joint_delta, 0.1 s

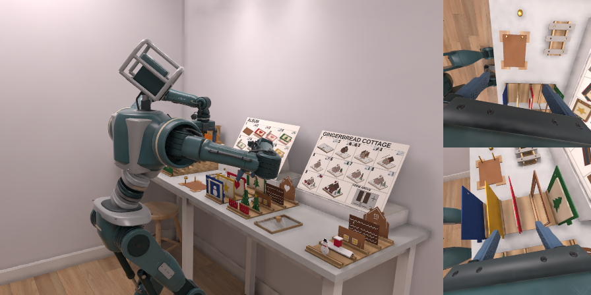R joints 74 53 -77 105 -78 61 -43, 465 -118 117, 7 60 -80, 100 -4 6, 75. L joints 127 38 -115 109 -63 81 138, 413 153 224, 0 0 -100, 97 -25 0, 110. Torso joints 352. Base. Camera -619 -1310 574, 61 77 -20, 79 -61 3

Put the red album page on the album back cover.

R485477488492475479510493 B500500500
